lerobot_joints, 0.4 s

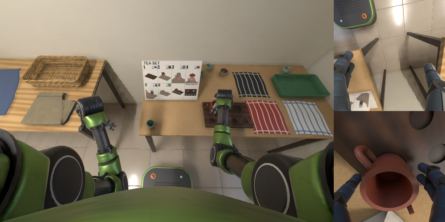R joints 12 14 81 -14 -57 -157, 605 -351 811, 0 0 -100, -86 51 0, 104, tips 0 -62 145, 12 60 146, -12 59 147. L joints 17 -6 135 -34 -102 -137, 376 373 984, 0 0 -100, 26 97 0, 126, tips 0 75 145, 12 -74 147, -12 -74 147. Torso joints 657. Base. Camera 99 1 1645, 48 1 -88, 2 -100 0
{"right_j1.pos": 11.6, "right_j2.pos": 14.0, "right_j3.pos": 80.7, "right_j4.pos": -14.4, "right_j5.pos": -57.1, "right_j6.pos": -156.9, "right_grip.pos": 83, "right_thumb_x.pos": 0.0, "right_thumb_y.pos": -61.6, "right_thumb_z.pos": 145.0, "right_index_x.pos": 11.5, "right_index_y.pos": 60.0, "right_index_z.pos": 146.4, "right_middle_x.pos": -11.5, "right_middle_y.pos": 59.4, "right_middle_z.pos": 146.6, "left_j1.pos": 17.1, "left_j2.pos": -6.2, "left_j3.pos": 135.1, "left_j4.pos": -33.6, "left_j5.pos": -102.2, "left_j6.pos": -137.4, "left_grip.pos": 100, "left_thumb_x.pos": 0.0, "left_thumb_y.pos": 75.2, "left_thumb_z.pos": 145.4, "left_index_x.pos": 11.5, "left_index_y.pos": -74.1, "left_index_z.pos": 146.5, "left_middle_x.pos": -11.5, "left_middle_y.pos": -74.1, "left_middle_z.pos": 146.5, "t1.pos": 657.3, "forward.pos": 0.0, "left.pos": 0.0, "turn_left.pos": 0.0}

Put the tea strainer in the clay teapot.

{"right_j1.pos": 11.9, "right_j2.pos": 14.9, "right_j3.pos": 89.7, "right_j4.pos": -12.9, "right_j5.pos": -66.6, "right_j6.pos": -159.9, "right_grip.pos": 83, "right_thumb_x.pos": 0.0, "right_thumb_y.pos": -61.9, "right_thumb_z.pos": 144.8, "right_index_x.pos": 11.5, "right_index_y.pos": 60.4, "right_index_z.pos": 146.3, "right_middle_x.pos": -11.5, "right_middle_y.pos": 60.6, "right_middle_z.pos": 146.5, "left_j1.pos": 17.1, "left_j2.pos": -6.2, "left_j3.pos": 135.1, "left_j4.pos": -33.6, "left_j5.pos": -102.2, "left_j6.pos": -137.4, "left_grip.pos": 100, "left_thumb_x.pos": 0.0, "left_thumb_y.pos": 75.2, "left_thumb_z.pos": 145.4, "left_index_x.pos": 11.5, "left_index_y.pos": -74.1, "left_index_z.pos": 146.5, "left_middle_x.pos": -11.5, "left_middle_y.pos": -74.1, "left_middle_z.pos": 146.5, "t1.pos": 657.4, "forward.pos": 0.0, "left.pos": 0.0, "turn_left.pos": 0.0}
